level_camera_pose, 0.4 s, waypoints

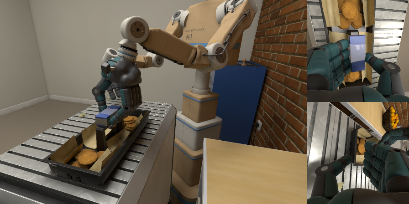R -137 232 731, 36 59 -72, -14 -73 -67, 33, tips 0 -31 180, 43 28 183, 14 28 183, -14 28 183, -43 28 183. L -136 216 505, -30 95 -8, -92 -26 29, 37, tips 0 29 180, 43 -33 183, 14 -33 183, -14 -33 183, -43 -33 183. Camera 326, 1 34 94, 100 -2 0
R466558433536559428486427433033t500500500i500500500m500500500r500500500l500500500 L466554376470595492408474529037t500500500i500500500m500500500r500500500l500500500

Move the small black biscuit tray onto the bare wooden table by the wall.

Rt500499500 L466554377470595491407473525022t500477492i500512497m500512497r500512497l500511497
